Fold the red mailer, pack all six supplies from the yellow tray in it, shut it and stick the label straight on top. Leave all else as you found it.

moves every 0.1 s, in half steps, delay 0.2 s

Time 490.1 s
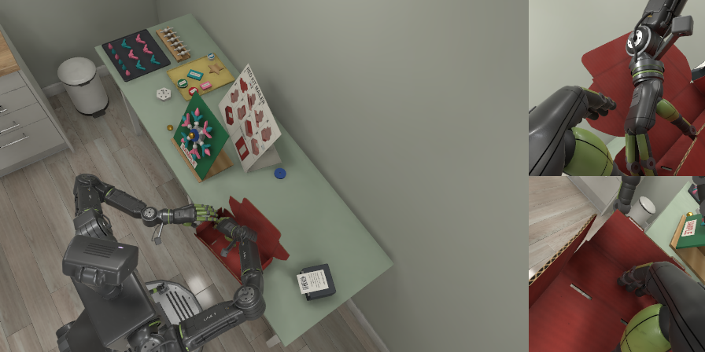C562 R494894383499600502427498569096t515488623i522606624m504607625r487607622l472605602e518814300 L474871389576564506436577494096t514518620i521394624m504394625r488393621l472396602e353859417

hold
hold
hold
Lt502499501
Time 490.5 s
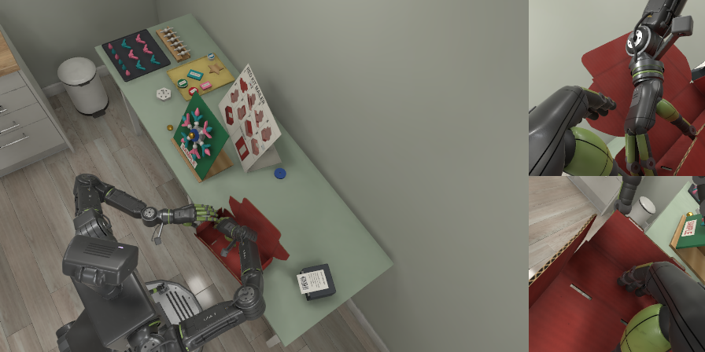C562 R494895383499600502427498569096t515488623i522606624m504607625r487607622l472605602e518814300 L474871389576564506436576494096t515517619i521394624m504394625r488393621l472396602e353859417

hold
Lt501499501
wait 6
Rm501489502
hold
Lt501499500
hold
hold
hold
Lt500498501
hold
hold
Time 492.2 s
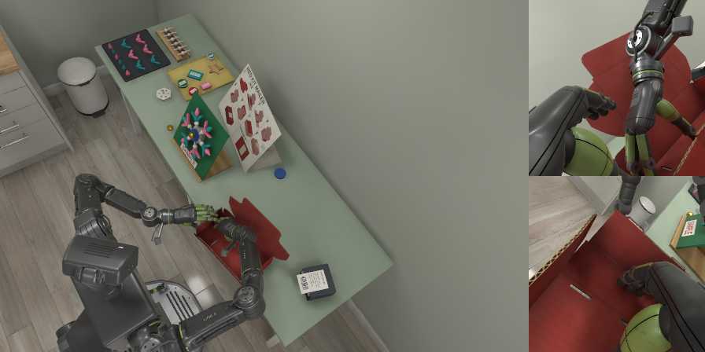C562 R494895383500600502427498569096t515488623i522606624m504607625r487607622l472605602e518814300 L474871389576564506436576494096t514517620i521394624m504394625r488393621l472396602e353859417

hold
L505498497500502500500
L507498495500506500500
L511498492500510500500
L515498490500512500500
Rm502489502 L513496491502510499500t501499501
L510498493500508500500e507492507
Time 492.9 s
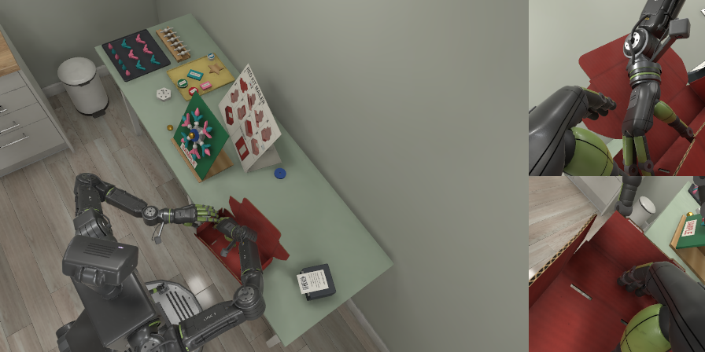C562 R494895383500600502427498569096t515488623i522606624m504606625r487607622l472605602e518814300 L475871388576565503435576497096t514517620i521394624m504394625r488393621l472396602e354858418

Le503492505
hold
hold
hold
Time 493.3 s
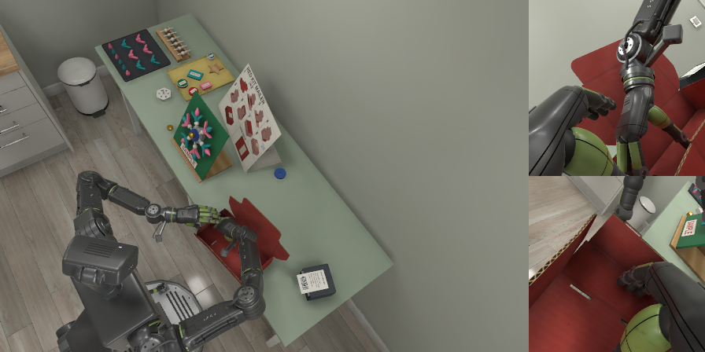C562 R494895383500600502427498569096t515488623i522606624m504606625r487607622l472605602e518814301 L477871387576565498435576501096t514518619i521394624m504394625r488393621l472396602e356857420

Rm501489502
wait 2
L500500503
L494502509
L486504515502498499500
L481502518502496499500
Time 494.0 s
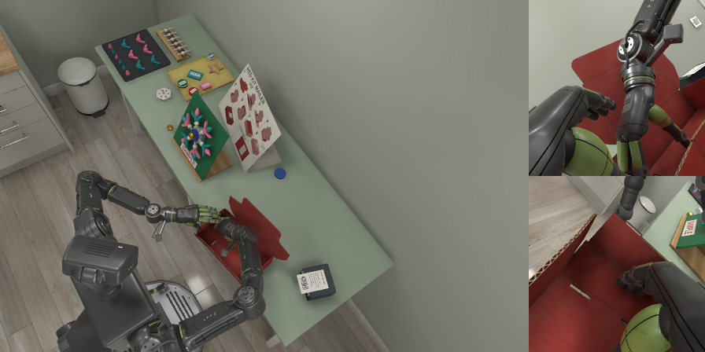C562 R494895383500600502427498569096t515488623i522606624m504607625r487607622l472605602e518814301 L477872387576565498435576501096t514518620i521394624m504394625r488393621l472396602e355857420

L479504519500496500500
L481506518499496498500t501499500
L481512518
L483516517500500500500
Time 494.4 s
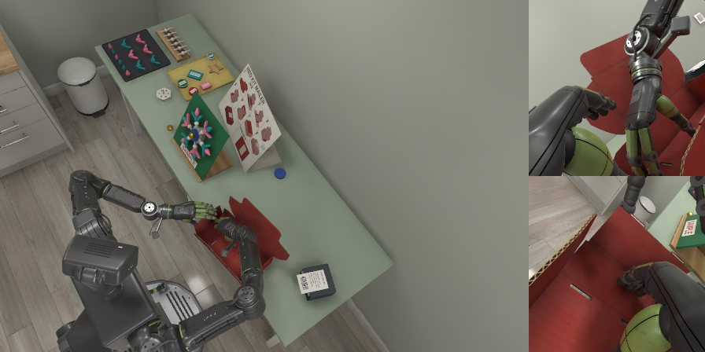C562 R494895383500600502427498569096t515488623i522606624m504607625r487607622l472605602e518814301 L472873392576565500435576499096t515517620i521394624m504394625r488393621l472396602e350854418

L483516517501504502500
L479512519501504502500
L476500522501506504500t500498502
L473484521500512510500t500496503i500501500m500501500r500502500l500501500
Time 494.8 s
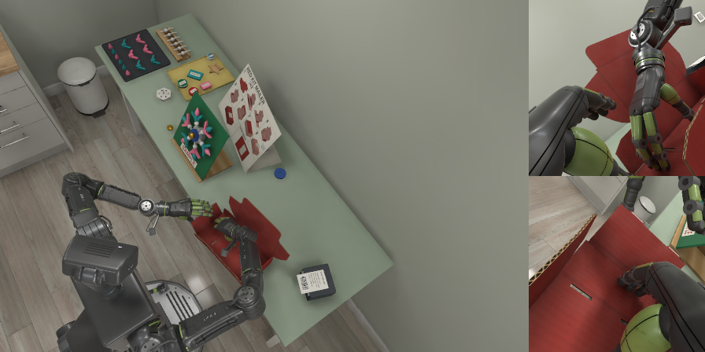C562 R494895383500600502427498569096t515488623i522606624m504607625r487607622l472605602e518814301 L468876396576565499435576500096t515516620i521394624m504394625r488393621l472396602e344853415

L473472521500514514500t500496503
L478464521502516516500t500492502i500507501m500505500r500505500l500504502
L492452523504516519500t499495501m500505500r500505500l500503502
L504446527503516522500t499493501i500507501m500510500r499505500l499504502
